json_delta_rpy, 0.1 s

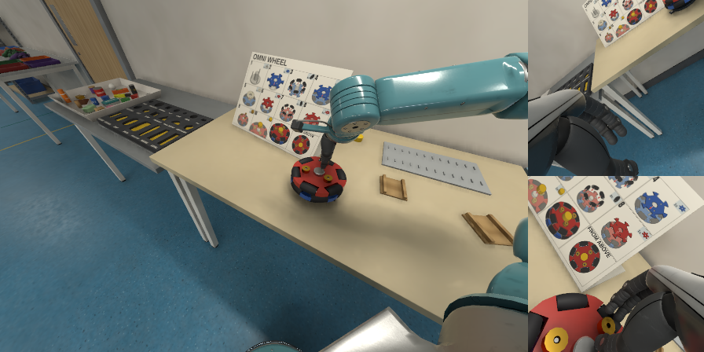R 480 -336 95, 1 -2 -100, 70 -71 3, 27, tips 16 26 125, 24 68 126, 7 68 125. L 363 361 172, 0 0 -100, -82 58 0, 31, tips 15 -24 125, 24 -70 126, 6 -70 125. Base. Head -23 44. Camera 192 -31 403, 66 -27 -70, -38 -92 0

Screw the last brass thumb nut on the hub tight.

{"right": {"position": {"x": -0.2, "y": 0.2, "z": -0.5}, "rotation": {"roll": -0.2, "pitch": 0.1, "yaw": 11.0}, "grip": 0.29}}
